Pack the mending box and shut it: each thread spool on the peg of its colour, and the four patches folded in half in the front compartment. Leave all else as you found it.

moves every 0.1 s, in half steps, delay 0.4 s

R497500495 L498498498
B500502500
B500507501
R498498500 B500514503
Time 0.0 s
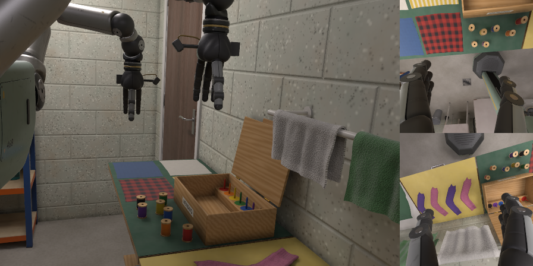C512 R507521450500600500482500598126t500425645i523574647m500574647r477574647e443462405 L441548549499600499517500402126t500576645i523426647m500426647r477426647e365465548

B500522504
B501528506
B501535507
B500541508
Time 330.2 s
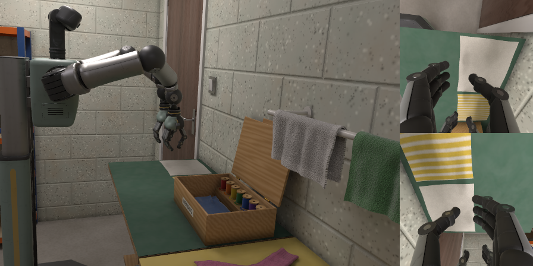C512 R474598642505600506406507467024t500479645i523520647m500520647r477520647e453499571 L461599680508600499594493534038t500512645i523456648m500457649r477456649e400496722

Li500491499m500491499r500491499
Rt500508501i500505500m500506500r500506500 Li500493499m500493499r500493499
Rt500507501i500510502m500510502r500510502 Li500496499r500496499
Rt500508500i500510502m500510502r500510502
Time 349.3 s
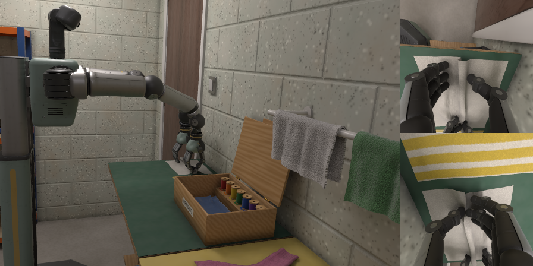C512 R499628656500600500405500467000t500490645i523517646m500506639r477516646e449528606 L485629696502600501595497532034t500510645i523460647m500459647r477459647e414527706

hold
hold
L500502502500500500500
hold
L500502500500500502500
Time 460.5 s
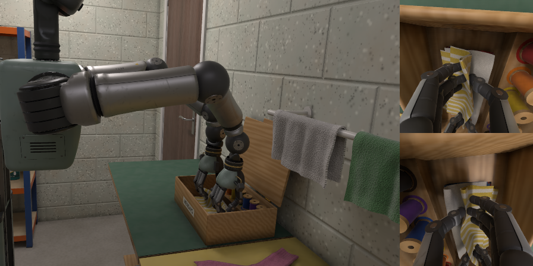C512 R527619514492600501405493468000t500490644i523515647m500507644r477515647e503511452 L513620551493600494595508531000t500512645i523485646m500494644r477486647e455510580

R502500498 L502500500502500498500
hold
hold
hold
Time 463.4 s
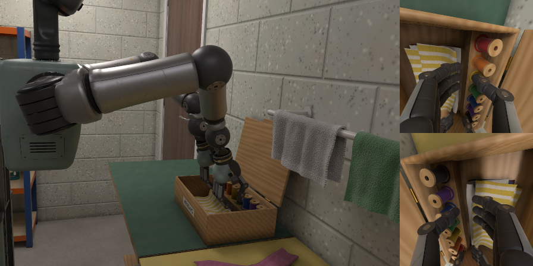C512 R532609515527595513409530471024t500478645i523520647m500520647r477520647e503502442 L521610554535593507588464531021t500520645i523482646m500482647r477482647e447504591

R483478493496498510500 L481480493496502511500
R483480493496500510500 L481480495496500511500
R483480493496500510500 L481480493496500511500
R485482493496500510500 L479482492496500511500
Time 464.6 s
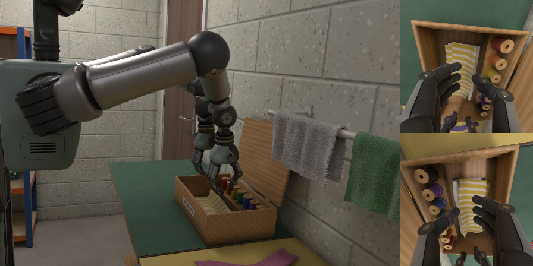C512 R523598513507600506405508469024t500478645i523520647m500520647r477520647e501496441 L511598551509600499594491532021t500520645i523482646m500482647r477482647e445498589

hold
R493494495t500499500i500502500m500502500r500502500 L498506500t500498500i500501500m500502500r500502500
R489490492t500495500i500506500m500505500r500505500 L498514502500500498500t500495500i500505500m500506500r500505500
R484486485498500502500t500492500i500509500m500509500r500508500 L497524504503502494500r500505500
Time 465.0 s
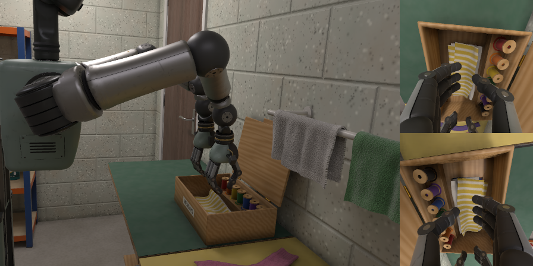C512 R523597512506600506405507469024t500478645i523520647m500520647r477520647e501496441 L510598550508600499594493532021t500520645i523482646m500482647r477482647e445498589

R479484480t500489500i500511500m500511500r500510500 L497536508505502493500t500495500i500505500m500506500r500505500
R472478473499498504500t500488500i500511500m500512500r500511500 L498548512505500493500t500495500i500505500r500504500
R467474466499498504500t500489500i500510500m500510500r500511500 L498554512506500491500t500497499i500501499m500502499r500502499
R465476457497500504500e494480466 L502550511506500491500t500493497i500504498m500505498r500504498e508524501
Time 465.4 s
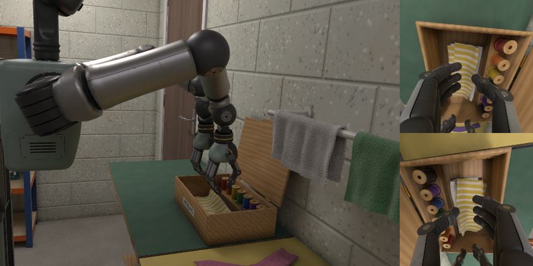C512 R522596511506600506405507469029t500476645i523523647m500523647r477523647e501494439 L510600551509600499594492532015t500518645i523484647m500485647r477485647e446499590

R463482453497500504500 L507540509506500491500t500500501i500499500m500501500r500501500
R466484450 L505522505t500497499i500502500m500502500r500502500
R468486448 L500508502t500494497i500503499m500503499r500503499
R468486448500500502500 L498500500500500498500t500500501i500499501m500499501r500500501
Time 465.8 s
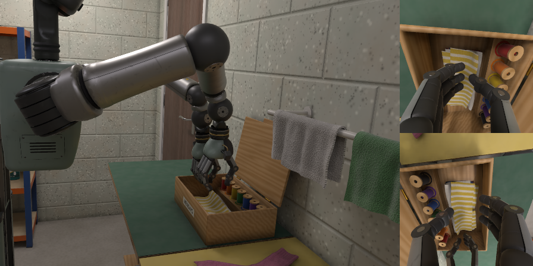C512 R516591505503600505405505468054t500464645i523535647m500535647r477535647e500491432 L510611553515599503594485531006t500513644i523489646m500490646r477489646e447505591

R468488448497500504500 L498498500t500501501i500498501m500499500r500499500
R468488448 Lt500499500i500500501m500501499r500501500
R468488448 L500500502t500502501i500501500m500499500r500499500
R467488446500500502500e486494449 L502506502502500498500i500501500
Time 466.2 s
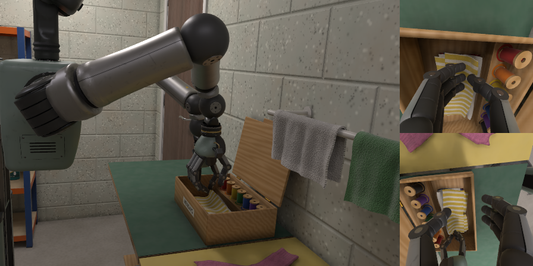C512 R509588494502600504405503468059t500461645i523537647m500537647r477538647e498488421 L512615554518598505593482531000t500508643i523491645m500492646r477492645e447506591

R468488448e484494453 L507514505503500494500
R473492447500500502500e484500451 L515522507
R475494445 L519528509503498496500
R478496441 L515520507
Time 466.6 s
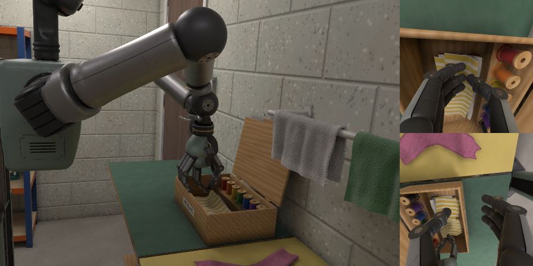C512 R502586483500600504405502468059t500461645i523537647m500537647r477538647e495487409 L512615555518598505593481531000t500510644i523490646m500492646r477491646e448507591

R480500442 L508510503
R480500442 L504504503
R479498444 L502504502
R482498450 L502502502
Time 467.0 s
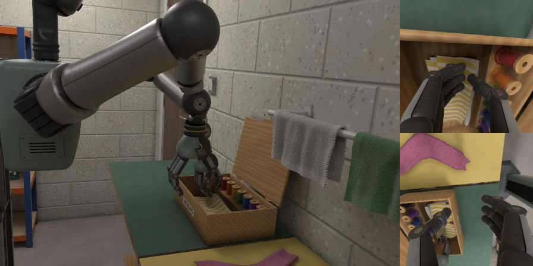C512 R496584471500600504405501468059t500461645i523537647m500537647r477538647e491488397 L515621556521597507592478531003t500511645i523490646m500491646r477490646e450510589

R485498459 L502502502
R489498472 L504502503
R491498482
R495498491
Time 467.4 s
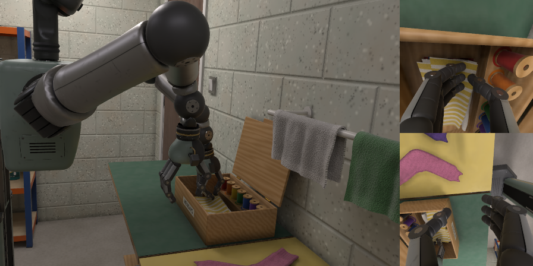C512 R492584459499600504405501468059t500461645i523537647m500537647r477538647e486492384 L517622557521597507592477531003t500511645i523490646m500491646r477490646e450511589

R496500497
Re501492508
hold
hold
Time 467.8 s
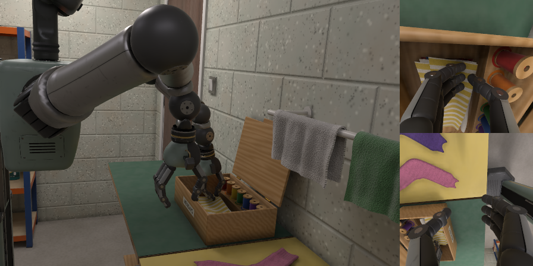C512 R491584453499600504405500468059t500461645i523537647m500537647r477538647e484493379 L518623557521597507592477531003t500511645i523490646m500491646r477490646e450512589

hold
hold
hold
L498500500
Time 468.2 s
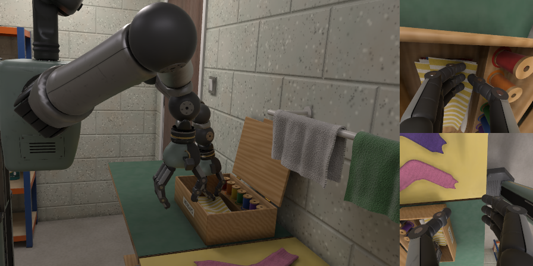C512 R491585453499600503405500468059t500461645i523537647m500537647r477538647e484492380 L518622557521597507592477531003t500511645i523490646m500491646r477490646e450512589

L498502500
hold
L498500502
L498502502
hold
L498502500
hold
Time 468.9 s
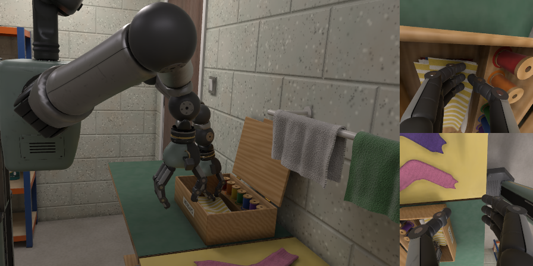C512 R491585453499600504405500468059t500461645i523537647m500537647r477538647e483492380 L518623557521597507592477531003t500511645i523490646m500491646r477490646e451512588

hold
hold
L498500502
L500502502
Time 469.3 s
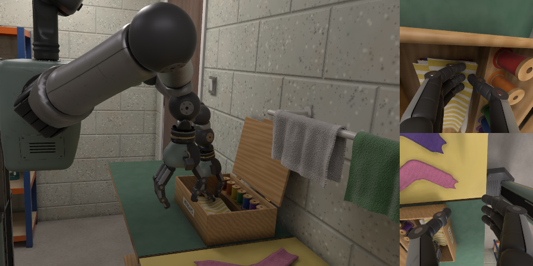C512 R491584453499600504405500468059t500461645i523537647m500537647r477538647e483492380 L518624557521597507592477531003t500511645i523490646m500491646r477490646e451512588

L500504502
L500506500
L500506500
hold
L498500502
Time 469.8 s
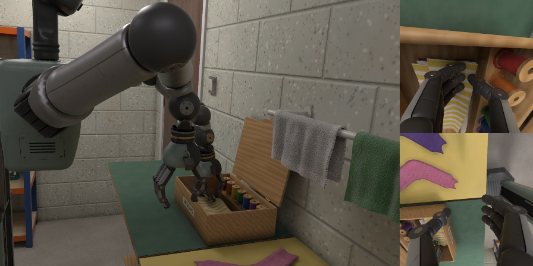C512 R491584453499600504405500468059t500461645i523537647m500537647r477538647e483492380 L518624557521597507592477531003t500511645i523490646m500491646r477490646e451513588

L498500502
L498502502
Lr500500501
hold
L498500500
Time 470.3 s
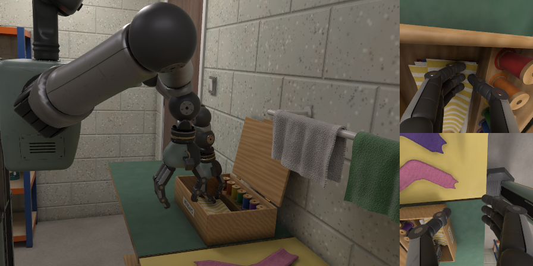C512 R491584453499600504405500468059t500461645i523537647m500537647r477538647e483492380 L518625557521597507592477531003t500511645i523490646m500491646r477490646e451514588

Lm500499500
Lr500499500
hold
L498494502t500504500i500497500m500495501r500494500
L496488501t500507500i500493500m500490501r500490500
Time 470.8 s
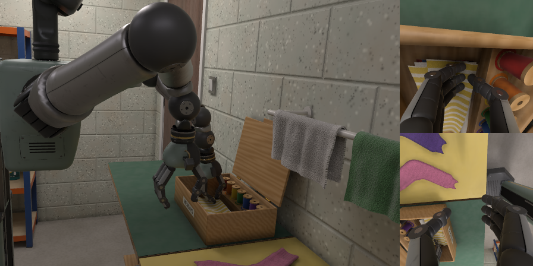C512 R490584453499600504405500468059t500461645i523537647m500537647r477538647e483492380 L518626557521597507592477531003t500511645i523490646m500491646r477491647e451514588

L496476499t500510500i500490500m500487500r500485500
L494462497500500498500t500511500i500489500m500490500r500489500
L490450496501500494500t500508500r500495500
L489438494501500492500
L489432492504500490500
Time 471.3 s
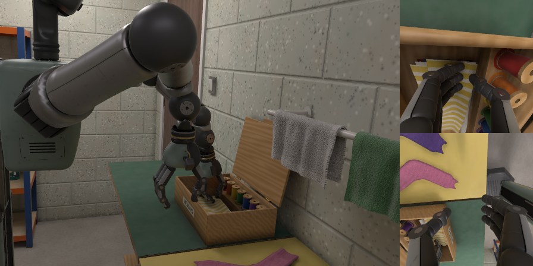C512 R491585453499600504405500468059t500461645i523537647m500537647r477538647e484492380 L518623557522597507592477531017t500517645i523484646m500483647r477482646e451512588

L491430490504500489500
L494432489504500489500e484458501
L498432487504500487500e487458496
L503434484504500487500
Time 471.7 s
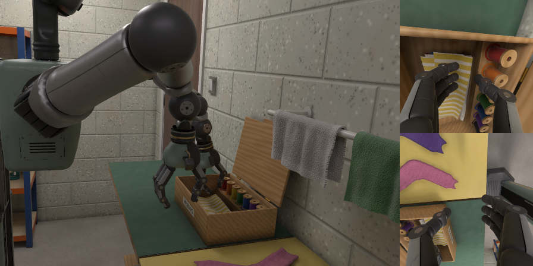C512 R490584453499600504405500468059t500461645i523537647m500537647r477538647e483492380 L517611556527596509591472530030t500524645i523477646m500477647r477477646e447505591

L505434485505500485500
L509438485507500483500
L508448487507500485500
L506460489504500490500
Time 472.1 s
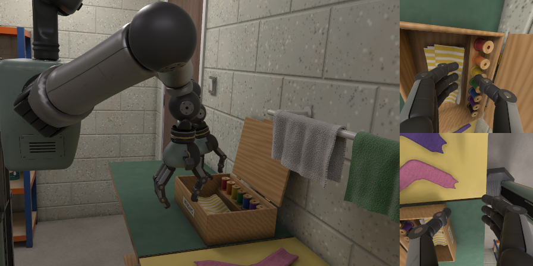C512 R490584453499600504405500468059t500461645i523537647m500537647r477538647e484492380 L517596553536593511588462529030t500525645i523477646m500477647r477477646e443496591

L503472492501500492500
L501484496
L498492500
hold
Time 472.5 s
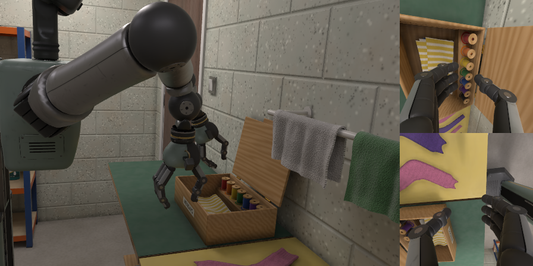C512 R490584453499600504405500468059t500461645i523537647m500537647r477538647e484492380 L519585550546588515583452528030t500525645i523477646m500477647r477477646e441491589

hold
hold
L500492498502500498500
L503484494503500494500
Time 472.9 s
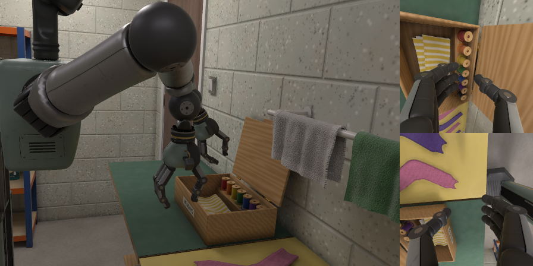C512 R491584453499600504405500468059t500461645i523537647m500537647r477538647e484492380 L520583549547587515582450528030t500525645i523477646m500477647r477477646e441490589

L508472489504500490500
L512460488504500487500e499478482
L517446485505500483500
L519440481507500481500
L526440480507500481500
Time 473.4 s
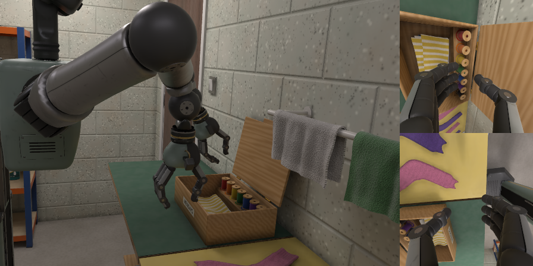C512 R491585453499600504405500468059t500461645i523537647m500537647r477538647e484492380 L521581548549585516581448527030t500525645i523477646m500477647r477477646e441488588

L531440483507498481500
L537444486507498481500
L540450491505500481500
L546450492505500481500
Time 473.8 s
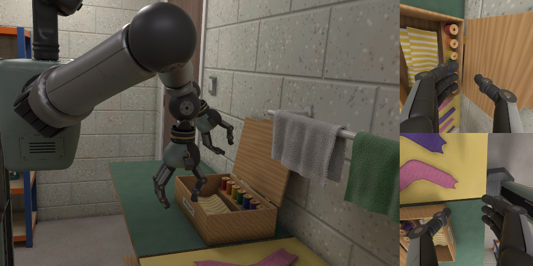C512 R490584453499600504405500468059t500461645i523537647m500537647r477538647e484492380 L525569545560578520574437524030t500525645i523477646m500477647r477477646e441482583

L545454496505500483500
L541460495505500485500e508492477
L533468498504500487500
L523476498504500490500
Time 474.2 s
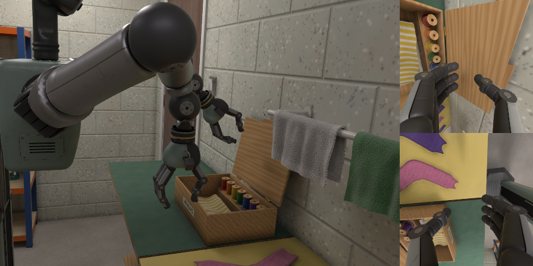C512 R491585453499600504405500468059t500461645i523537647m500537647r477538647e484492380 L535558542570567524564426522030t500525645i523477646m500477647r477477646e442479577

L514484500503500494500
L506490501
hold
hold
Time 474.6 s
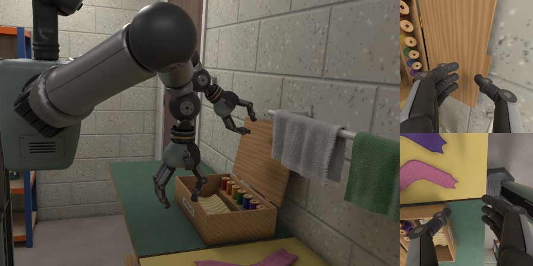C512 R491585453499600504405500468059t500461645i523537647m500537647r477538647e484492380 L544550541576559526556419519030t500525645i523477646m500477647r477477646e444478573

hold
hold
hold
hold
hold
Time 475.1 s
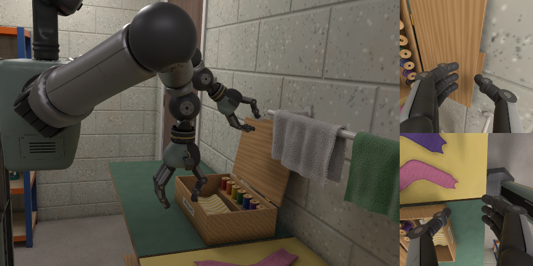C512 R491585453499600504405500468059t500461645i523537647m500537647r477538647e484492380 L546548540577558526555418518030t500525645i523477646m500477647r477477646e444478573

L499498504500500498500
L503498505
L511496508
L517496509498502498500
L521496510
L524494514500500498500
L524496512500500498500
L525498510
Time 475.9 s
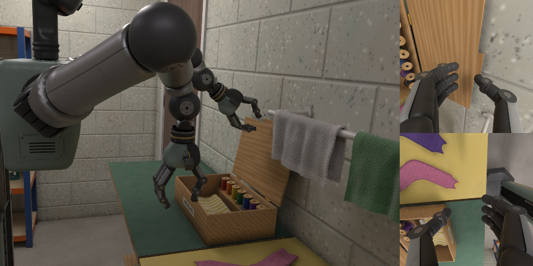C512 R491584453499600504405500468059t500461645i523537647m500537647r477538647e484492380 L548548541578557526554418518030t500525645i523477646m500477647r477477646e444479573

L523500510
L519502509
L511500506
L505498505
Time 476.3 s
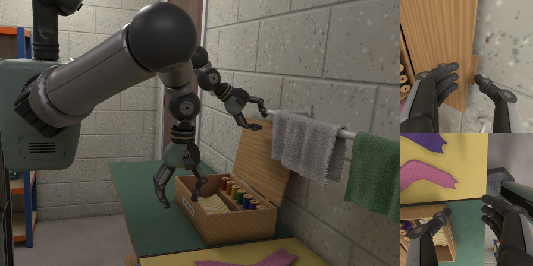C512 R491585453499600504405500468059t500461645i523537647m500537647r477538647e484492380 L554548544579556526553417518030t500525645i523477646m500477647r477477646e446481573

hold
L498500502
hold
hold
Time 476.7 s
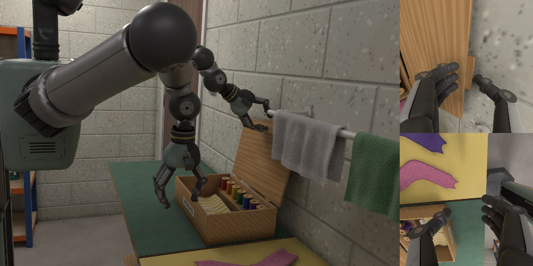C512 R491585453499600504405500468059t500461645i523537647m500537647r477538647e484492380 L558548545579556526553417518030t500525645i523477646m500477647r477477646e447482572

hold
L498500502
L498504502
L498506502
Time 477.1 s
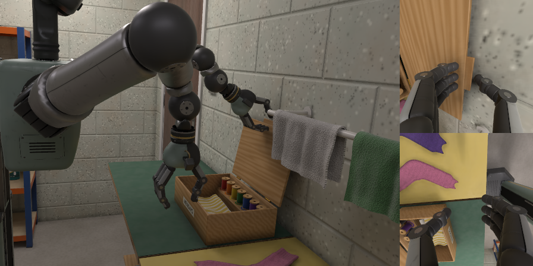C512 R491585453499600504405500468059t500461645i523537647m500537647r477538647e484492380 L559548545579556526553417518030t500525645i523477646m500477647r477477646e447482572

L498506502
hold
L498502502
hold
hold
